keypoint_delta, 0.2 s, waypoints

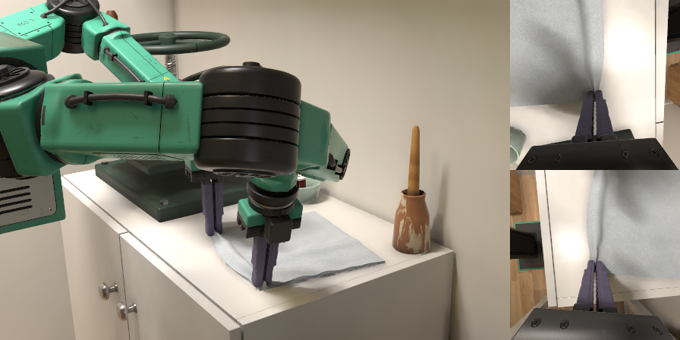R -5 455 905, -11 95 29, 93 0 38, 3. L -87 457 1102, -2 100 5, -92 0 -38, 3. Camera 1272, -1 31 95, 100 3 0

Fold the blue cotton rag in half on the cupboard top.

R505492502504500502496500499 L504493502504500501496500498
